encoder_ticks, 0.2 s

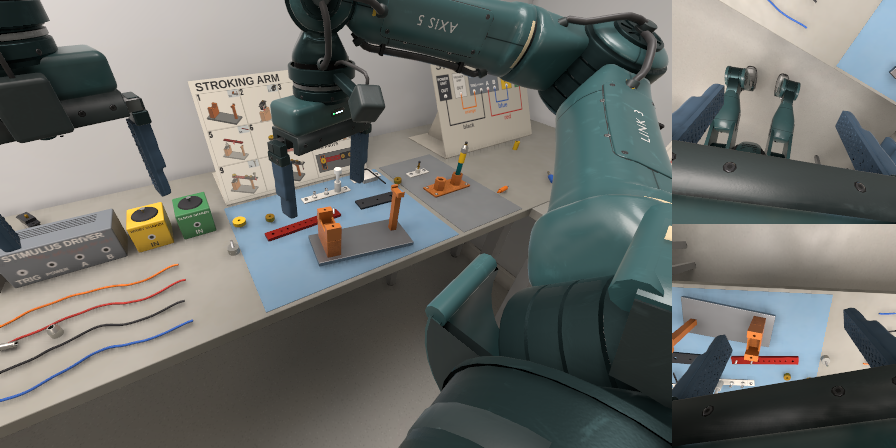R joints 129 66 -105 117 -66 102 -129, 358 -288 1083, -1 0 -100, -1 100 0, 110. L joints 122 3 -93 76 122 -97 74, 413 -52 1140, 0 0 -100, 0 -100 0, 110. Torso joints 361. Base. Head -43 38. Camera 92 -59 1301, 57 -53 -62, -68 -73 0
3519,2800,854,3384,1295,3209,583,110,3441,2087,990,2911,3433,945,2884,110,361,0,0,2048,1559,2485

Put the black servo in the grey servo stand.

3517,2798,853,3381,1294,3208,582,110,3439,2087,990,2907,3433,945,2881,110,361,6,2,2037,1559,2485
